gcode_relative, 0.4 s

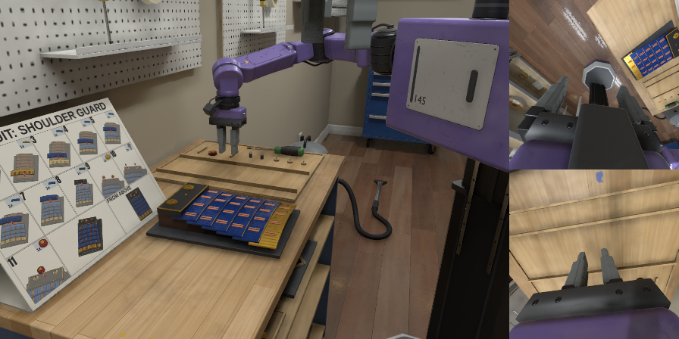R 426 -463 91, 1 0 -100, 77 -64 0, 27. L 485 157 434, 0 0 -100, 0 -100 0, 94. Base. Camera 762 610 462, -34 -87 -36, -93 36 1

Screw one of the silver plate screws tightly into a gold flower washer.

T1 G91 G1 X-46.3 Y-51.0 Z-7.8 A0.1 B-0.2 C-0.5 S22.8
